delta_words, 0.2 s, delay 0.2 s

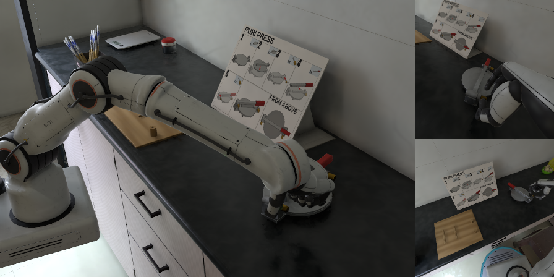R 132 735 984, -18 94 29, 68 -9 72, 16, tips 24 40 154, 24 93 157, 9 62 105, -14 57 94, -30 56 85. Base. Camera 798, -3 49 87, 100 6 0

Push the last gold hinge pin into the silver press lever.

R left 9 up 52 away 9 tipnear 1 cw 1 tipright 1 open 3t500498500i500502499m500500500r500500500l500500499 B500500500
